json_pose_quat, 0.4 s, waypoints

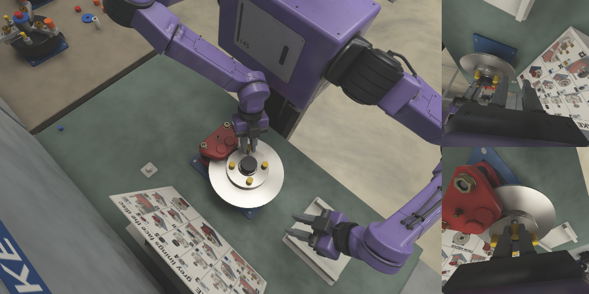R 258 110 150, 18 29 -94, -85 53 0, 18. L 353 351 198, 16 -62 -77, 97 25 0, 30. Base. Camera 594 282 888, -34 -28 -90, -71 70 5
{"right": {"position": [0.258, 0.110, 0.150], "rotation": [0.152, -0.476, 0.862, 0.082], "gripper": 0.018}, "left": {"position": [0.353, 0.351, 0.198], "rotation": [0.272, 0.576, 0.743, -0.207], "gripper": 0.030}, "base": [0.000, 0.000, 0.000]}

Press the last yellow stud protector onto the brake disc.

{"right": {"position": [0.260, 0.111, 0.142], "rotation": [0.152, -0.477, 0.862, 0.082], "gripper": 0.000}, "left": {"position": [0.354, 0.351, 0.199], "rotation": [0.272, 0.576, 0.743, -0.208]}}
